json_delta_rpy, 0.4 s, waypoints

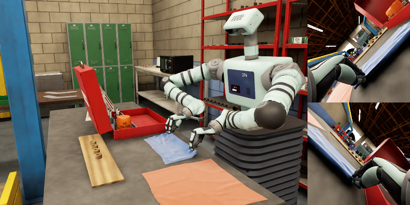R 445 -111 30, 49 0 -87, 87 0 49, 0, tips 13 31 105, 20 41 105, 4 40 105. L 444 109 29, 50 0 -87, -87 0 -50, 0, tips 13 -30 105, 18 -40 105, 3 -39 105. Base. Camera 937 947 448, -35 -91 -22, -93 37 -3

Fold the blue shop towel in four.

{"right": {"position": {"x": -16.4, "y": -0.6, "z": -6.5}, "rotation": {"roll": 0.0, "pitch": -0.3, "yaw": 0.1}, "thumb": {"thumb_x": 0.4, "thumb_y": 12.1, "thumb_z": -3.9}, "index": {"index_x": -2.8, "index_y": -8.1, "index_z": -3.5}, "middle": {"middle_x": -0.3, "middle_y": -2.6, "middle_z": -1.9}}, "left": {"position": {"x": -16.3, "y": -0.3, "z": -5.1}, "rotation": {"roll": -0.2, "pitch": 0.0, "yaw": 0.0}, "thumb": {"thumb_x": 1.1, "thumb_y": -13.4, "thumb_z": -4.9}, "index": {"index_x": -0.6, "index_y": 5.8, "index_z": -2.6}, "middle": {"middle_x": 0.3, "middle_y": 2.8, "middle_z": -1.5}}}
